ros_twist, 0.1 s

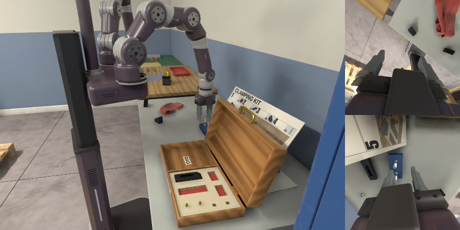R 433 -148 96, -2 -1 -100, -100 6 2, 47. L 244 413 253, 0 1 -100, 18 -98 -1, 94. Base. Camera -166 -1022 572, 39 83 -40, 90 -44 -1

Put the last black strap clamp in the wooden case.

right_twist: {linear: {x: 0.225, y: -0.016, z: -0.016}, angular: {x: -0.02, y: 0.00, z: -0.10}}
right_gripper: {position: 0.047}
left_twist: {linear: {x: 0.000, y: 0.000, z: 0.000}, angular: {x: 0.00, y: 0.00, z: 0.00}}
left_gripper: {position: 0.094}
cmd_vel: {linear: {x: 0.000, y: 0.000}, angular: {z: 0.00}}
